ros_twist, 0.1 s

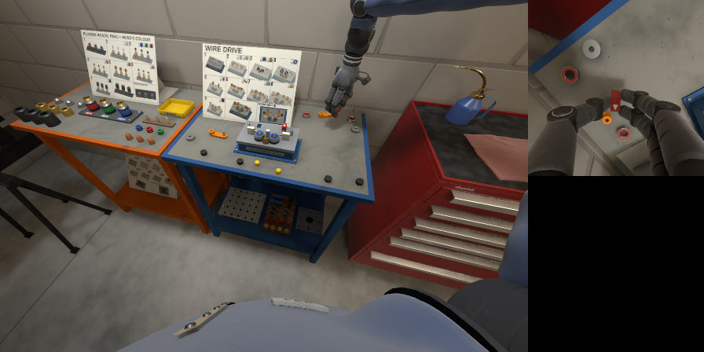R 841 -369 88, 0 1 -100, -56 83 1, 10, tips 0 -18 176, 15 15 178, -15 14 178. Base. Camera 133 -12 536, 63 -4 -77, -7 -100 0

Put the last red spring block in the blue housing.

twist: {linear: {x: -0.012, y: 0.081, z: 0.054}, angular: {x: -0.03, y: 0.01, z: 0.52}}
gripper: {position: 0.000}
thumb: {thumb_x: 0.000, thumb_y: 0.000, thumb_z: 0.000}
index: {index_x: 0.000, index_y: 0.000, index_z: 0.000}
middle: {middle_x: 0.000, middle_y: 0.000, middle_z: 0.000}
cmd_vel: {linear: {x: 0.000, y: 0.000}, angular: {z: 0.00}}
